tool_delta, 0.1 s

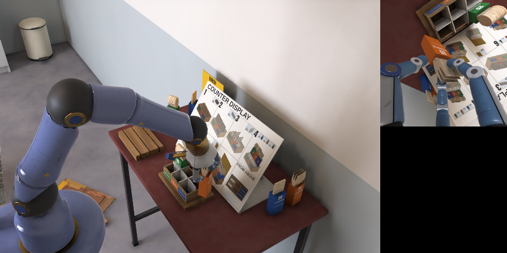R 55 815 849, 17 90 41, 40 -44 80, 33, tips 0 -39 147, 16 6 150, -17 6 150. Base. Camera 1812, 0 61 79, 100 -1 0

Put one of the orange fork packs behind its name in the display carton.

R511515497499513478485t500500500i487498495m513498495 B500500500
